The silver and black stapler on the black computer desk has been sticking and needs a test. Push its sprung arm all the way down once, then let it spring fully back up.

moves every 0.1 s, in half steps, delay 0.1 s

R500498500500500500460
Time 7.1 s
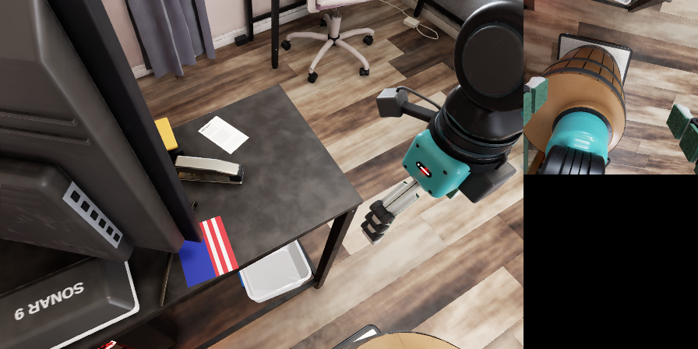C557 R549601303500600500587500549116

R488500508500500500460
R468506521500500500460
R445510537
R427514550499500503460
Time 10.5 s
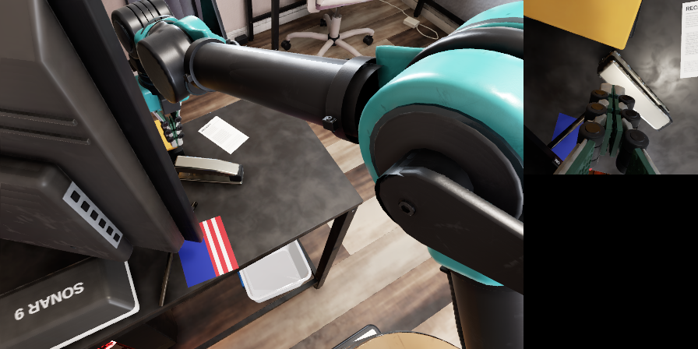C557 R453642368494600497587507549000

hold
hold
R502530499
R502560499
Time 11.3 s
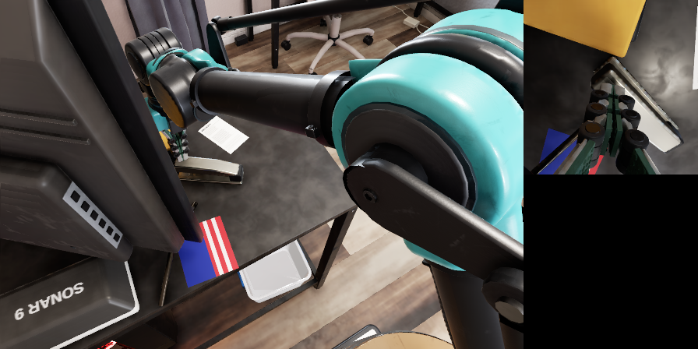C557 R454657368494600497587507549000

R500530500
R502526499
R502524499
R502522499
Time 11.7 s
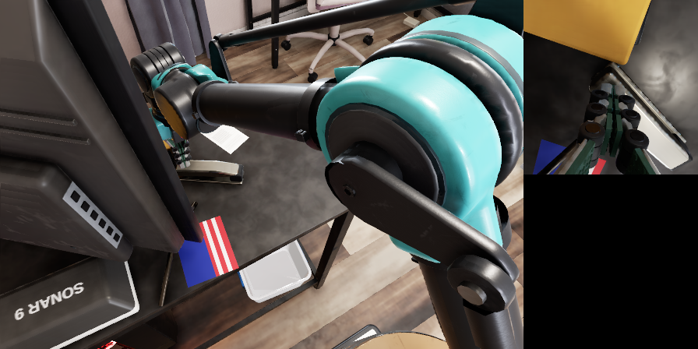C557 R453662368494600497587507549000

hold
R502522499
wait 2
R502508499
R502494499
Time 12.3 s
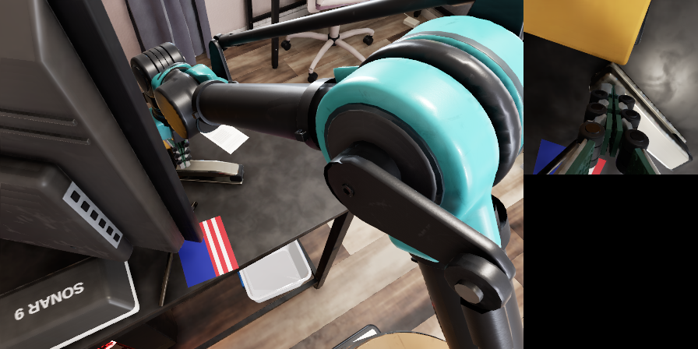C557 R453662368494600496587507549000

R502476499
R502458499500500500540
R504442500500500500540
R509430500500500500540
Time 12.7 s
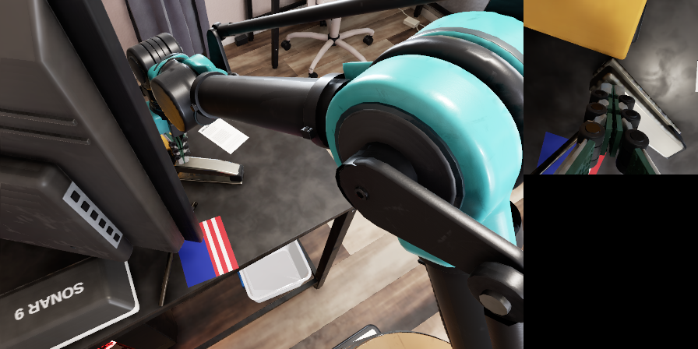C557 R454654368494600496587507549000

R516424501501500502540
R521424503501500502540
R526434503500500500540
R526446503500500500540
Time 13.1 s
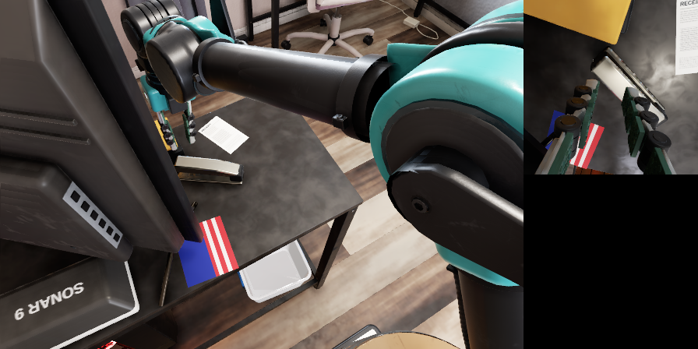C557 R458639369494600496587507549040

R521458503500500500540
R517470503500500500540
R509484500500500500540
R504494498500500500540
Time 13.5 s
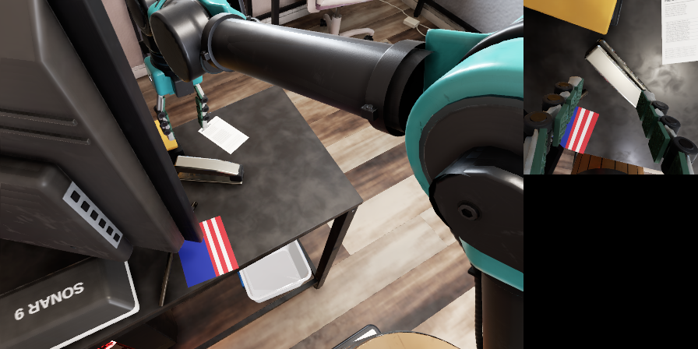C557 R461633370494600496587507549073

R502498499500500500540
R502498499500500500529
hold
hold
